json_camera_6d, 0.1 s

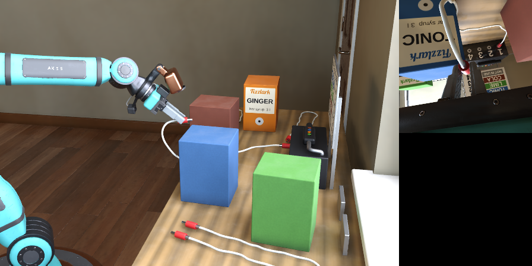R -59 -47 1456, 77 60 23, 2 -38 92, 16. Base. Camera 717, -2 -93 -37
{"arm": {"position": [-0.059, -0.047, 1.456], "rotation": [-0.638, 0.705, 0.308, 0.024, -0.382, 0.924], "gripper": 0.016}, "base": [0.000, 0.000, 0.000]}

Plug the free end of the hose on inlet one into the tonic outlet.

{"arm": {"position": [-0.093, 0.017, 1.442], "rotation": [-0.622, 0.662, 0.418, 0.214, -0.369, 0.904], "gripper": 0.000}, "base": [0.000, 0.000, 0.000]}
